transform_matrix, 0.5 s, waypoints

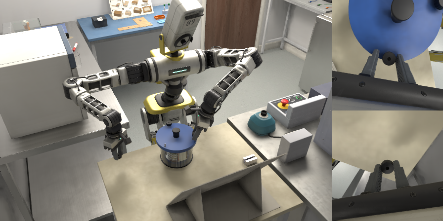R 350 -394 78, 0 0 -100, 66 -75 0, 25. L 423 -50 149, -14 -29 -95, -90 44 0, 36. Base. Camera 1375 -502 1061, -76 26 -59, 34 94 -3
right matrix: 0.751 0.660 0.002 0.350 0.660 -0.751 -0.001 -0.394 0.001 0.002 -1.000 0.078; gripper: 0.025
left matrix: -0.413 -0.899 -0.143 0.423 -0.853 0.437 -0.286 -0.050 0.320 0.004 -0.948 0.149; gripper: 0.036
base: 0.000 0.000 0.000

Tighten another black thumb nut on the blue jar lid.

right matrix: 0.761 0.648 0.002 0.350 0.648 -0.761 -0.005 -0.394 -0.002 0.005 -1.000 0.078; gripper: 0.020
left matrix: -0.146 -0.989 -0.012 0.422 -0.986 0.147 -0.076 -0.052 0.077 0.001 -0.997 0.147
